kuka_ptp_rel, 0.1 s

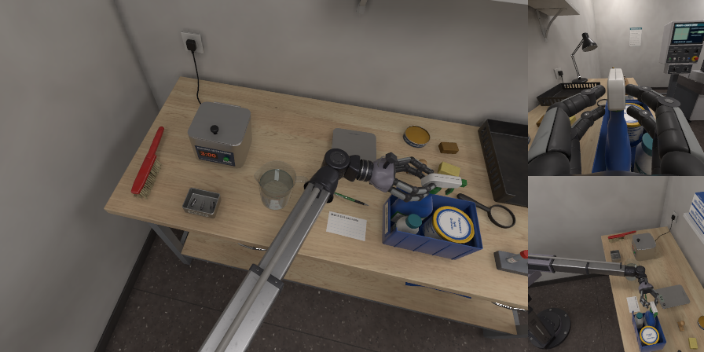R joints 64 232 233 91 70 0, 293 -1024 237, -70 -71 -1, -71 70 0, 26, tips 19 -22 145, 18 20 147, -18 24 146, -18 -25 146. Torso joints 809. Camera 200 -444 897, 44 -28 -85, -53 -85 1

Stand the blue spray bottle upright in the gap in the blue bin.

PTP_REL {A1 -0.97, A2 -2.6, A3 -2.6, A4 -0.04, A5 0.98, A6 0.02}
GRIP(61.8)
SET_thumb({thumb_x 0.0, thumb_y -6.3, thumb_z -0.1})
SET_index({index_x 0.0, index_y 5.8, index_z -0.3})
SET_middle({middle_x 0.0, middle_y 5.6, middle_z -0.2})
SET_ring({ring_x 0.0, ring_y -5.6, ring_z -0.2})
